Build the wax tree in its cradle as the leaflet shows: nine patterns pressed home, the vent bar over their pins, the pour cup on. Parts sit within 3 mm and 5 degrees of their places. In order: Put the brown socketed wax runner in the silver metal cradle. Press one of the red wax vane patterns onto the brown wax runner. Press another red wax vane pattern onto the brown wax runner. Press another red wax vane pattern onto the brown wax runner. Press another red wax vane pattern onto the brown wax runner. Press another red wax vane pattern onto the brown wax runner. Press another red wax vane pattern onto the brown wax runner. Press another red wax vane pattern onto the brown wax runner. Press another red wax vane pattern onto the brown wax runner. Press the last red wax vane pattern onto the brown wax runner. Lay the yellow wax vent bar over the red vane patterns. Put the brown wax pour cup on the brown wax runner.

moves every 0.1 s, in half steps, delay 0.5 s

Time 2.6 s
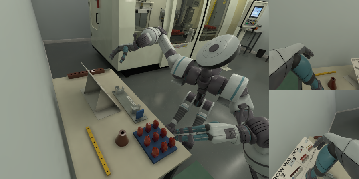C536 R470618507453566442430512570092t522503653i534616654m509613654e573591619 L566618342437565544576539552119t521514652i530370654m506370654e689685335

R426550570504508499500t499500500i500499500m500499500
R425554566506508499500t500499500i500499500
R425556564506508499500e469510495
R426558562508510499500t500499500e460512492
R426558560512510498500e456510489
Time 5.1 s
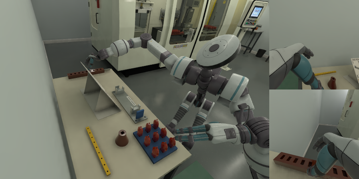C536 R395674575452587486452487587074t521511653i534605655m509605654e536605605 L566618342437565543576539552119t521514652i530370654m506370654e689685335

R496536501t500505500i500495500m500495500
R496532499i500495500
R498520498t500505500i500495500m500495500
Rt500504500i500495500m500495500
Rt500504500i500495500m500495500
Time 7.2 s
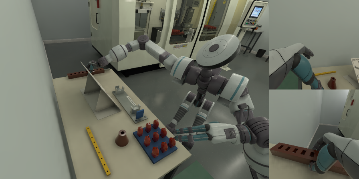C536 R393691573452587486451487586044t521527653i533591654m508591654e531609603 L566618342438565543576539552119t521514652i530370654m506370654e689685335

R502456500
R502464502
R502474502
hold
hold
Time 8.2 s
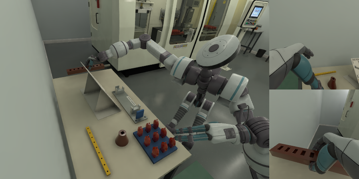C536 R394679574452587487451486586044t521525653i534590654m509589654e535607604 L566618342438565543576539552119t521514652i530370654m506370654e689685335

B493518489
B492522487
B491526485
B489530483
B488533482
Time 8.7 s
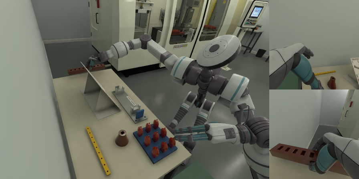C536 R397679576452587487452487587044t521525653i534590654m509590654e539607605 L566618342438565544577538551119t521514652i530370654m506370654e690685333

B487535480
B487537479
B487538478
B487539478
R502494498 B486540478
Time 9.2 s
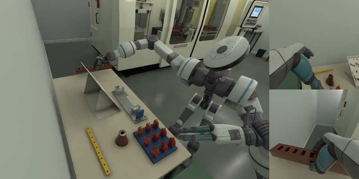C536 R417679585451587490457486589044t521525653i534590654m509589654e560607606 L572618342441565548580538546119t521514652i530370654m506370654e695685326

B486539478
Rt506538488 B486538478
B487536479
B488534480
B489532482
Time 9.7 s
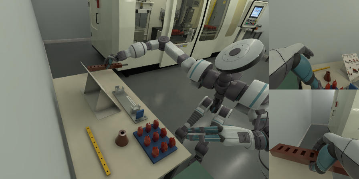C536 R444679596450587494465486593044t521525653i534590654m509590654e589607606 L580618341445565552583538540119t521514652i530370654m506370654e701685316

B490529484
B491525486
B492521488
B494517490
B496512493
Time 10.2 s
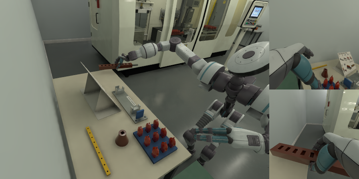C536 R471679605450587498472486595044t522525653i534590654m509589654e616607603 L588618341449565556586539534119t521514652i530370654m506370654e706685306

B497507496
hold
hold
hold
hold
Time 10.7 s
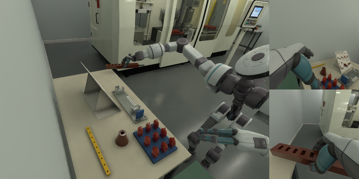C536 R486678608450587500476486596044t522525653i534590654m509589654e630607601 L592618340451565558587539530119t521514652i530370654m506370654e709685301

hold
hold
hold
hold
R502486490500492500500
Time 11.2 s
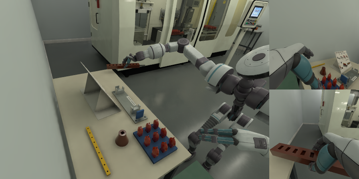C536 R487679609450587500476486596044t522525653i534590654m509589654e631607601 L592618340451565558587539530119t521514652i530370654m506370654e709685300

R505476477500484500500
R506462463500476500500
R507454450500470500500
R505448443500464502500
R506448436498462502500
R508448432498462500500
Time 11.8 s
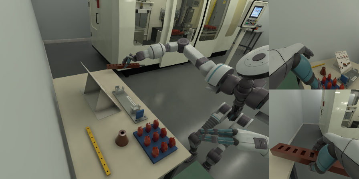C536 R487678607450587498472486595044t522525653i534590654m509589654e633606601 L592618340451565558587539530119t521514652i530370654m506370654e709685300

R507450426498462500500
R508452420500462500500
R507456416500460500500
R509460412498460500500
R508464408498462500500e504500501
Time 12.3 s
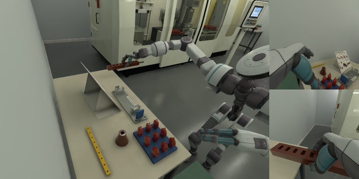C536 R488667593453587484446486583044t522525653i534590654m509589654e640600602 L592618340451565558587539530119t521514652i530370654m506370654e709685300

R510472403498462500500
R509478398498462500500
R510484395498462500500
R510488393498462500500
R510496393498462500500
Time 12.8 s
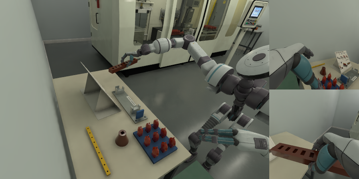C536 R490658570462587469421487560044t522525653i534590654m509589654e642597602 L592618340451565558587539530119t521514652i530370654m506370654e709685300

R510500393498462500500
R510504393498464500500
R510508393498464500500e457546494
R510512393498464500500
R510514393498464500500
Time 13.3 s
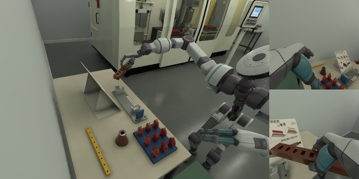C536 R492654543475587458406487530044t522525653i534590654m509589654e637600602 L592618340451565558587539530119t521514652i530370654m506370654e709685300

R510516395498466498500
R510516395498464498500
R510518395500464500500
R508518396500464500500
R509516401498466500500
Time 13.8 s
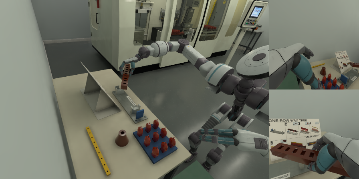C536 R495658515489587452401487498044t522525653i534590654m509589654e625611599 L592618340451565558587539530119t521514652i530370654m506370654e709685300

R509512412498468500500
R506508432498474500500
R505504455498482500500
R503498479500492500500
R503494493500498500500
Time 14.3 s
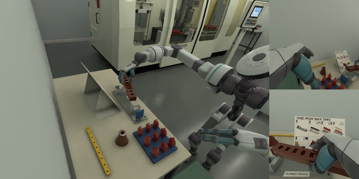C536 R498664487506587451407488467044t522525653i534590654m509589654e609623592 L592618340451565558587539530119t521514652i530370654m506370654e709685300

hold
hold
R498514502499498496500
R498530502499496494500
R500536498
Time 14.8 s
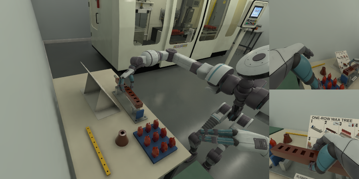C536 R500667474514587453414488451044t522525653i534590654m509589654e601629587 L592618340451565558587539530119t521514652i530370654m506370654e709685300

R501526496
R505518495
R504512497
R502512500
R502514502
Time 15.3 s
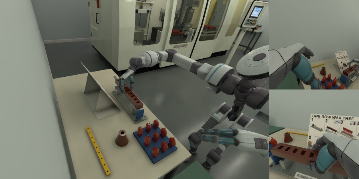C536 R500671474517586452414489450044t522525653i534590654m509589654e600630586 L592618339451565558587539530119t521514652i530370654m506370654e709685300

R502514502
R502510502
R502504502
hold
hold
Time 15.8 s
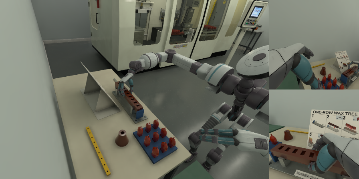C536 R500677473517586452414489450044t522526653i534590654m509589654e600631586 L592618339451565558587539530119t521514652i530370654m506370654e709685300

hold
R502500500t502520496i499491499m499491498
Rt499500500i500499500m500499500
R502498500t500499500i500501500m500501500
hold
Rt501500500i500501500
R502498500m500501500
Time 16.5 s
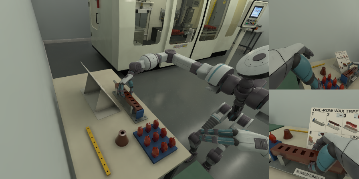C536 R500679473517586452414489450045t522525653i534591655m509590655e600631586 L592618340451565558587539530119t521514652i530370654m506370654e709685300

R500482502t500496500i500504500m500504500
R499466504t500492499i500509499m500508499
R499454508t499491499i500511499m500511499
R499454506500498500500t499494500i500506500m500506500
R500462502501492506500t500498500i500501500
R505476495504486512500t500505500i500497500m500498500
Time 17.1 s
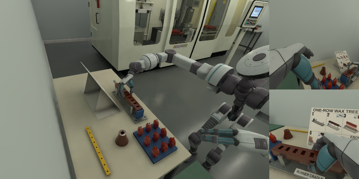C536 R500677473517586452414489450050t522523653i534594655m509593655e600631586 L592618340451565558587539530119t521514652i530370654m506370654e709685300

R514484484507478517500t500507500i500495500m500495500
R524486474507472521500i500495500m500495500
R533488463507472521500t500504500i500495500m500495500
R540490455509472521500i500495500m500496500
R545490449510470523500t500507499m500496499
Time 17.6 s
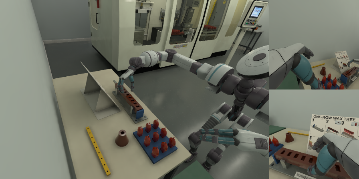C536 R500667474516587454417486446066t522515653i534602654m509602655e600630586 L592618340451565558587539530119t521514652i530370654m506370654e709685300

R548490446508470523500t500499500i500499500m500499500
R552490443508470523500t500503500i500498500m500498500
R554490441507470521500t500498501i500500501m500500501
R555490437507472521500
R555490437508472523500m500501500e477508481
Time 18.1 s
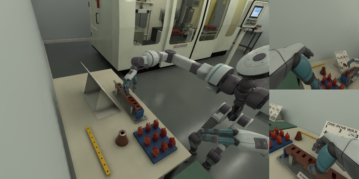C536 R509665464508593465438477425051t522523653i534594654m509594654e598632584 L592618340451565558587539530119t521514652i530370654m506370654e709685300

R557492439508470523500
R555490439508470523500
R556494441509470521500i500499499
R554494441507470521500
R552494443507472521500
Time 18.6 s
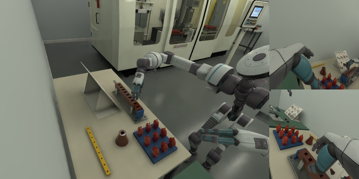C536 R522662449496596472465473410051t521523653i534594655m509594655e594634580 L592618340451565558587539530119t521514652i530370654m506370654e709685300

R550498446508472523500
R550500446508470523500
R549502448507470521500
R545504451509470521500e467512458
R543508453510472523500
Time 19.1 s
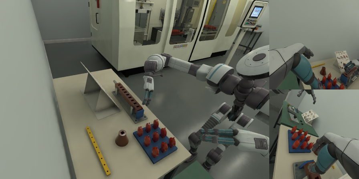C536 R536660434483596477496476403051t521522653i534593654m509594654e586639573 L592618340451565558587539530119t521514652i530370654m506370654e709685300

R542514455508472523500
R542518459507470521500
R537522464507472521500
R533524467507474519500
R524522474506480515500
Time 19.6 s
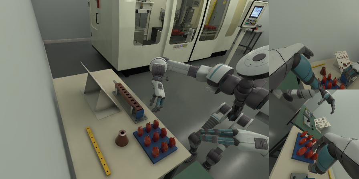C536 R547661420469593478526486404051t521522653i534593654m509594654e578643562 L592618340451565558587539530119t521514652i530370654m506370654e709685300

R516516483503486510500
R509508491
R504504497500498502500
hold
hold
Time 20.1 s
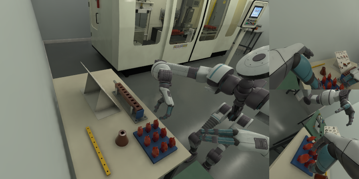C536 R556666411459587475549498413051t521522653i534593654m509594654e573647553 L592618339451565558587539530119t521514652i530370654m506370654e709685300

R494514501
R488528500
R482542499500498500500
R481546497
R486546498
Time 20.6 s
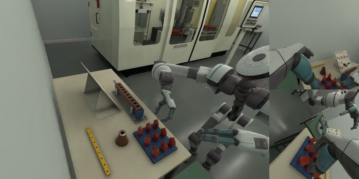C536 R557667410457587474552500415051t521522653i534593654m509594654e572648552 L592618340451565558587539530119t521514652i530370654m506370654e709685300

R490540498e505506503
R494532499
R498524498t500502500i500499500m500498500
R502516498t500506500i500496500m500495500
hold
